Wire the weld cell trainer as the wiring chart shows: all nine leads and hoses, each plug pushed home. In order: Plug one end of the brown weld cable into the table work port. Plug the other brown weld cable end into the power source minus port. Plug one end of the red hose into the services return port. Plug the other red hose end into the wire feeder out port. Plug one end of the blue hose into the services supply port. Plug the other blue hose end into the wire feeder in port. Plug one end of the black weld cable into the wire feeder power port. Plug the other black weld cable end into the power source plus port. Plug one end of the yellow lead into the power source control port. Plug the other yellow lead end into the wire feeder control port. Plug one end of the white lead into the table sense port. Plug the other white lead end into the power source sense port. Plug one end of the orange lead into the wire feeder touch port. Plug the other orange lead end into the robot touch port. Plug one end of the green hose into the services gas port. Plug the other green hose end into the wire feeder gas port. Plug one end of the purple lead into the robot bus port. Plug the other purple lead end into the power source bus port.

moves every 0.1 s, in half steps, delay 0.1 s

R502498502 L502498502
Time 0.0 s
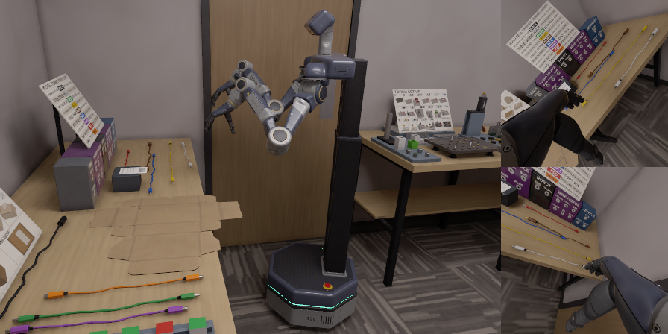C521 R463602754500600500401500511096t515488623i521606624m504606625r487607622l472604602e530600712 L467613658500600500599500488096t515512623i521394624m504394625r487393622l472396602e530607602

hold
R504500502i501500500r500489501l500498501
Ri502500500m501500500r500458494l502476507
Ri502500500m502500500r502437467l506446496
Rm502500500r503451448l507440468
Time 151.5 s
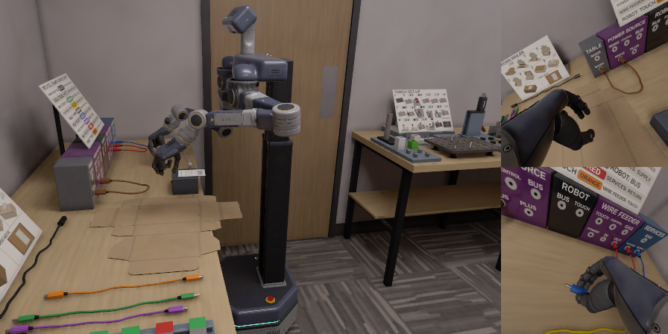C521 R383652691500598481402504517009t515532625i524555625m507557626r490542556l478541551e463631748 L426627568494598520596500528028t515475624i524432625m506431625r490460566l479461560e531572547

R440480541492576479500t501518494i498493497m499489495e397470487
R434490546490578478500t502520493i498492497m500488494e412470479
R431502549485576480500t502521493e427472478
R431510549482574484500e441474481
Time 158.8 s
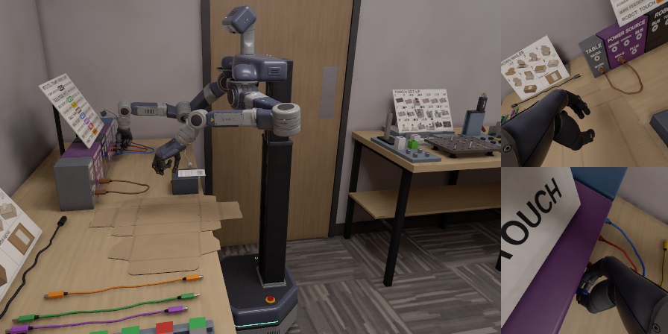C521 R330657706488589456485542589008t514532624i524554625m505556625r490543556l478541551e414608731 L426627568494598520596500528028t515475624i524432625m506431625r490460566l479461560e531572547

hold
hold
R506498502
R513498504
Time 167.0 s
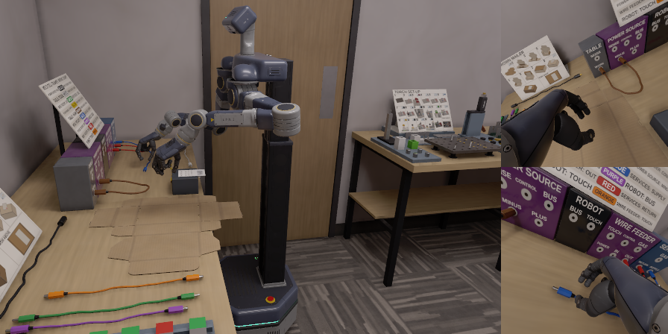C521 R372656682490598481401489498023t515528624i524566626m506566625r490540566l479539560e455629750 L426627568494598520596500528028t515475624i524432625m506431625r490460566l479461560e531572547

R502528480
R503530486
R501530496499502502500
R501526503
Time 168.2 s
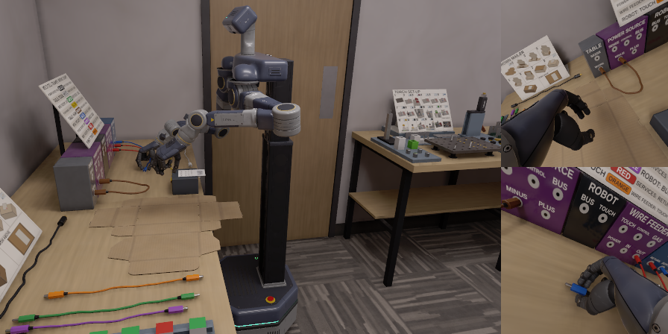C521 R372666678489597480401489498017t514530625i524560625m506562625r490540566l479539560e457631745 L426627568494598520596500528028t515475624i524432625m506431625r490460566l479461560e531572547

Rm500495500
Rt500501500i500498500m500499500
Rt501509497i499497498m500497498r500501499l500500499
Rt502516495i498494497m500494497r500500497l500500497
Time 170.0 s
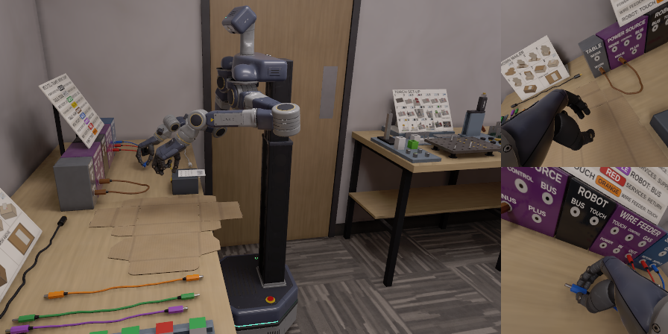C521 R371659681491598481400492506009t515533624i524556625m507559626r490541557l478541551e454630746 L426627568494598520596500528028t515475624i524432625m506431625r490460566l479461560e531572547

R472458546493564477500i499493497m499492496e425474484
R468464553490574473500t501517494i498492497e425472479
R465476560487576475500t502519493i498491496m500491495e435474479
R463488566485576476500t502520493e451476484
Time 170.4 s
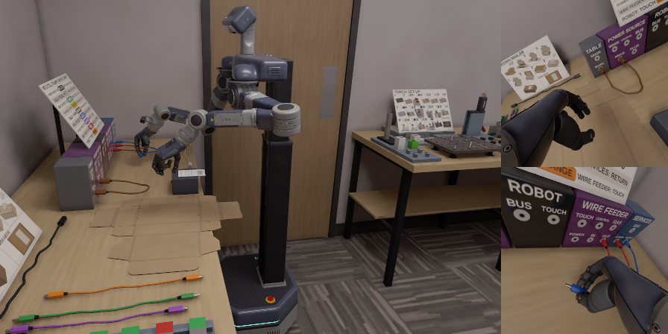C521 R365650690499598479415511551009t515533624i524556625m506559625r490543556l478542551e439626742 L426627568494598520596500528028t515475624i524432625m506431625r490460566l479461560e531572547

R462502572480576479500t502519493m499490495e464480488
R460514569478572482500t501513496i499494498m499493497e473484491
R462522557481562487500t502515495i499493498m499492497e480488491
R467526544484550492500t502514495i499494498e484490491
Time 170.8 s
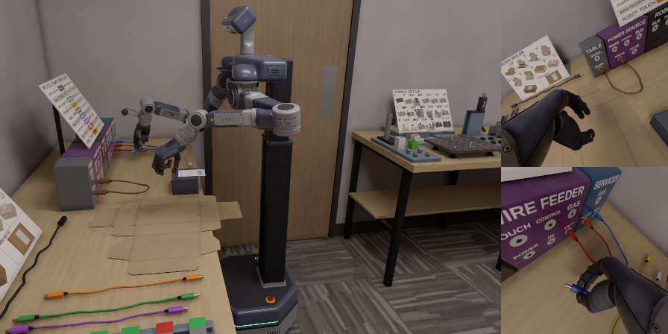C521 R356650704499593464458532585009t514534624i524556625m506559625r490543556l478542551e431621739 L426627568494598520596500528028t515475624i524432625m506431625r490460566l479461560e531572547

R475524525489534496500t501513496m500493497
R484518510494520498500
R493510502496510501500
R497504501
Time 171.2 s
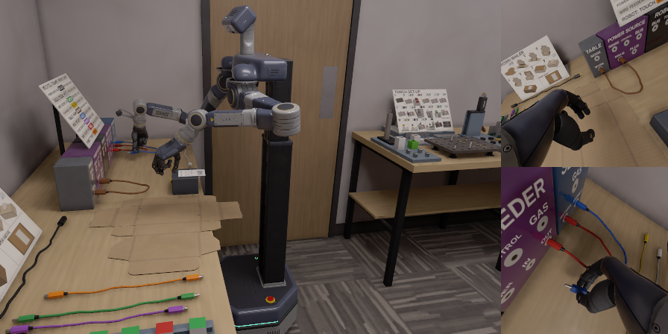C521 R350656710492590457485542590009t514534624i524556625m506559625r490543556l478542551e428620737 L426627568494598520596500528028t515475624i524432625m506431625r490460566l479461560e531572547

R499502504
hold
hold
hold
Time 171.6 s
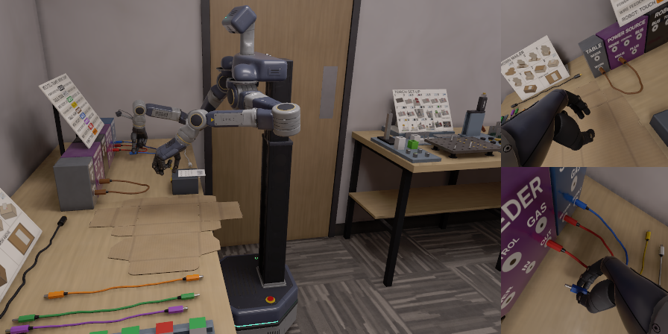C521 R349656710491589456486543589009t514534624i524556625m506559625r490543556l478542551e428620737 L426627568494598520596500528028t515475624i524432625m506431625r490460566l479461560e531572547

hold
R486498497501502498500
R468498494501506498500
R453496491500508500500
R446498491500508500500
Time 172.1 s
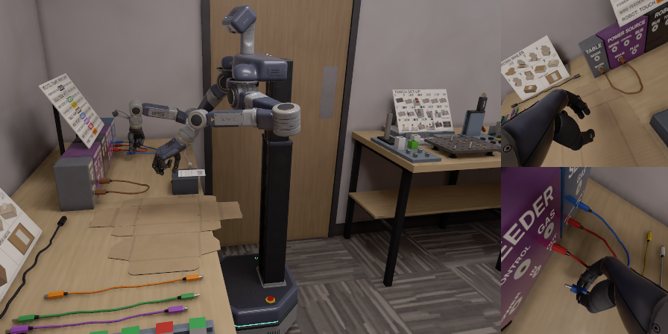C521 R344656709491590457489542590009t514534624i524556625m506559625r490543556l478542551e424618735 L426627568494598520596500528028t515475624i524432625m506431625r490460566l479461560e531572547

R452496493501506498500t502514495m499492496
R464496494500504500500t502516495i499493498m499491496
R480496496t502518494i498492497m499490495
R496498501500502500500t502516495i498493498m500491496
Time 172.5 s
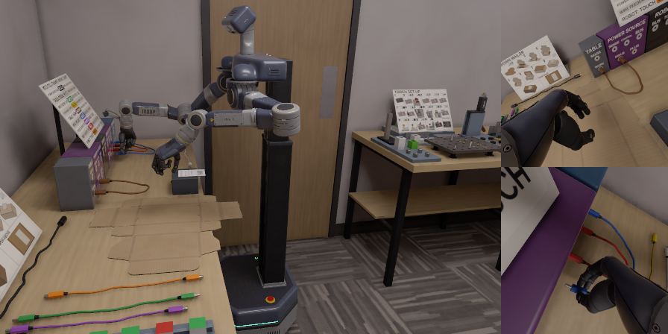C521 R334656707490590457493542590009t515534624i524556625m506559625r490543556l478542551e416610730 L426627568494598520596500528028t515475624i524432625m506431625r490460566l479461560e531572547

Rt502513496i499494498m500493497
hold
hold
R492500499499498504500t501513496
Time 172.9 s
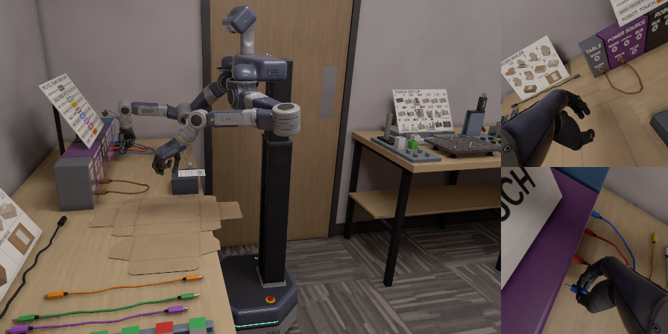C521 R334656707490590457493542590009t515534624i524556625m506559625r490543556l478542551e415609729 L426627568494598520596500528028t515475624i524432625m506431625r490460566l479461560e531572547

R484498497499496508500
R484498497500496506500
R490498499
R494498500
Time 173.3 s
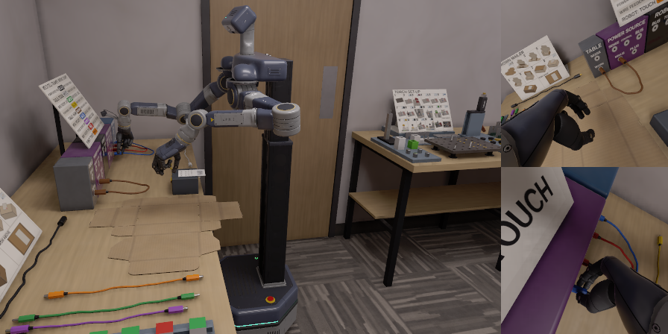C521 R331656706487589457490542590009t515534624i524556625m506559625r490543556l478542551e415609729 L426627568494598520596500528028t515475624i524432625m506431625r490460566l479461560e531572547

R494498500
hold
hold
hold
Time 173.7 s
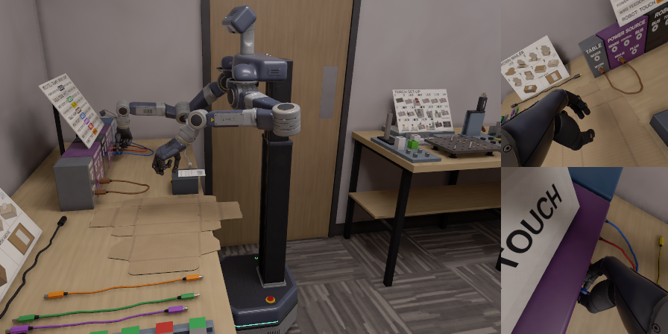C521 R330656706487589457490542590009t514534624i524556625m506559625r490543556l478542551e414608728 L426627568494598520596500528028t515475624i524432625m506431625r490460566l479461560e531572547

R496500499
R491500495t503520493i498491496m500489494
R489496494t504526490i497488495m499486493
R487494494t505529487i497487494m499484491
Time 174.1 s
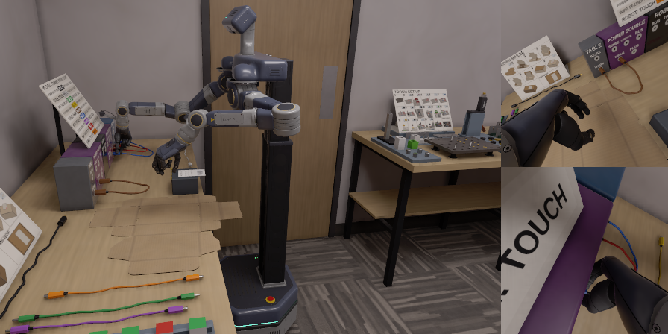C521 R329656706487589457490542590008t514534624i524556625m506559625r490543556l478542551e413607727 L426627568494598520596500528028t515475624i524432625m506431625r490460566l479461560e531572547

R489498494t505530487i497486494
R489502494r499501500
R485500493m500484491
R483498494
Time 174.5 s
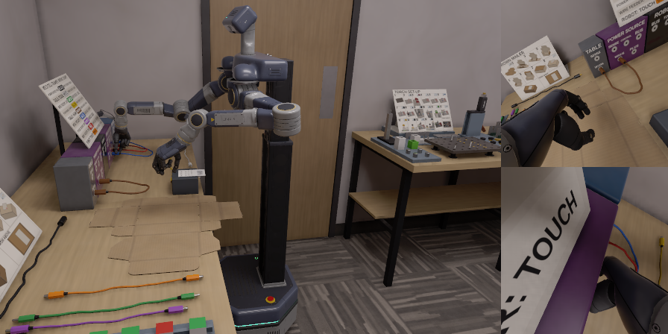C521 R327656705488589457490542590007t512535624i524555625m505559625r490543556l478542551e411605726 L426627568494598520596500528028t515475624i524432625m506431625r490460566l479461560e531572547

R483496494t509530487
R485496495
R487498494t513530487m500485493
R489498490
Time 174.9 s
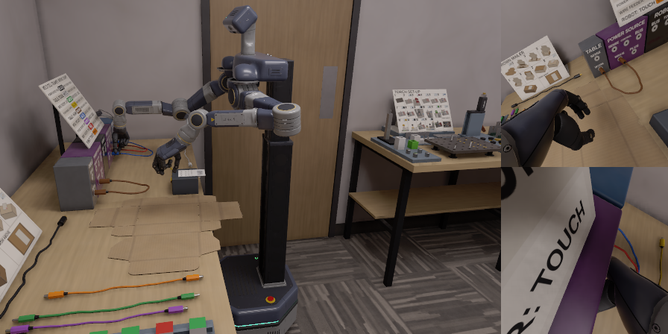C521 R326656706488590457491542590005t508535623i524553624m505558624r490543556l478542551e410603725 L426627568494598520596500528028t515475624i524432625m506431625r490460566l479461560e531572547

R489500488
Rt510530486m499487494
R494500492
R501500496
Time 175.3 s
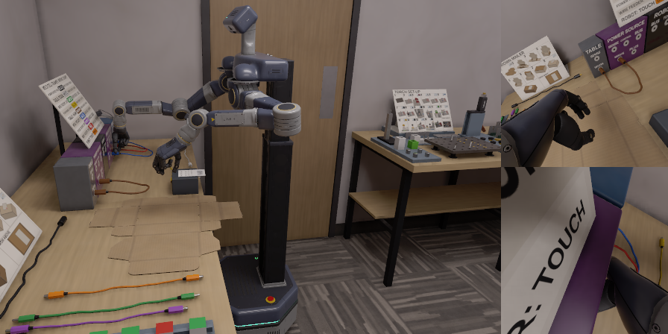C521 R326656705488590457491542590005t508536623i524554624m507558624r490543556l478542551e410603724 L426627569494598520596500528028t515475624i524432625m506431625r490460566l479461560e531572547

R501500496
hold
hold
R503500497t507522491i497490496m499490495
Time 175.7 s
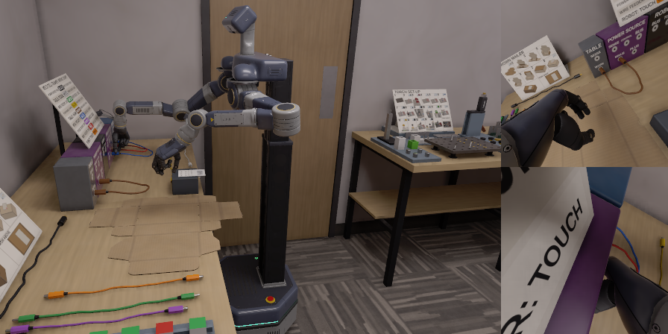C521 R326656705487589457490542590005t509536623i524554624m507558624r490543556l478542551e411604725 L426627568494598520596500528028t515475624i524432625m506431625r490460566l479461560e531572547

R507502498t502508498i499497499m499496499
R513502500t499499500i500501500m500501500
R519504500500502500500t499498500i500502500m500502500e510512514
R525506502500504500500t499497499i500502499m500503499
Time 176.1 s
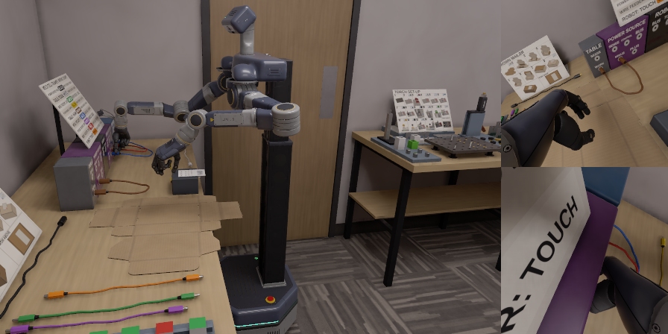C521 R327656705487589457490542590009t510534624i525556625m507559625r490543556l478542551e412606726 L425627568494598520596500528028t515475624i524432625m506431625r490460566l479461560e531572547

R524504504498504499500t499496499i500503499m500503499
R514500503t503496500i500505500m500504500r500498503l500499501
Rt505498501i499506501m500502501r500499503l501498505
Ri499504501r500498506l500499504
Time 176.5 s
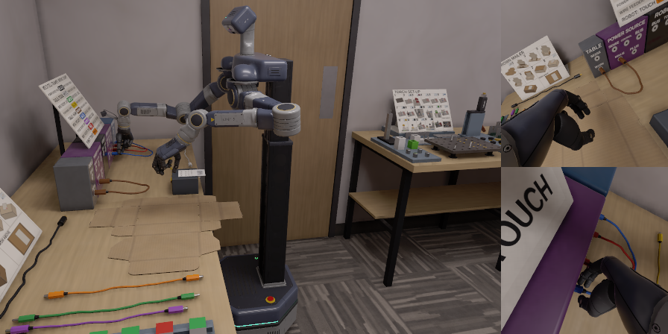C521 R331656706486589457492543590018t510530623i525561625m507564624r490542558l478541552e414609729 L426627568494598520596500528028t515475624i524432625m506431625r490460566l479461560e531572547

Rt503504501i499497500m499497501r500498508l501499507
Rt502505501m499496501
Ri500495500m500496500
Rt501505500i500496500m500495500
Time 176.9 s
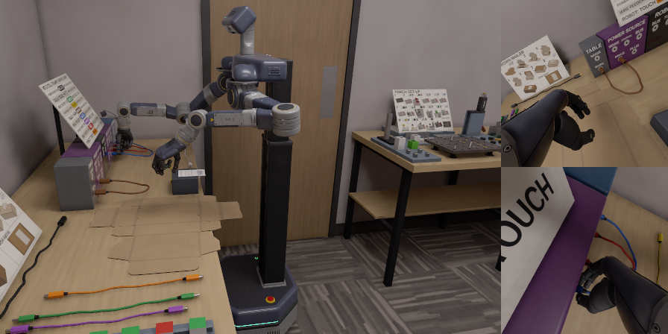C521 R331656706486589457492543590013t514533625i523560625m506561625r490540566l479539559e414608729 L426627568494598520596500528028t515475624i524432625m506431625r490460566l479461560e531572547

Rt501500500i500501500m500495500
Ri500501500m500495500
Rt501511497i499495499m500497498r500500499l500500499
Rt502520493i499490497m499494496r500500497l500500497
